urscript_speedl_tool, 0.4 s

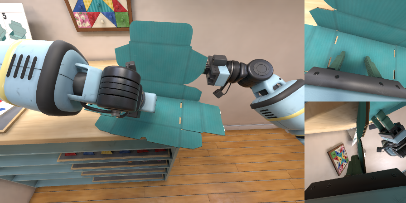R 114 210 368, -98 0 21, -21 0 -98, 0. L -34 313 283, 12 82 56, 98 0 -21, 60. Base. Head -3 46. Camera 1181, 0 72 70, 100 0 0

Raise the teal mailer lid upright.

speedl(in_tool([0.012, -0.033, -0.003, 0.00, 0.00, 0.00]), a=5) # right
rq_move(255) # right
speedl(in_tool([0.000, 0.000, 0.000, 0.00, 0.00, 0.00]), a=5) # left
rq_move(117) # left
set_base([0.000, 0.000, 0.000])
set_head([0.00, 0.00])
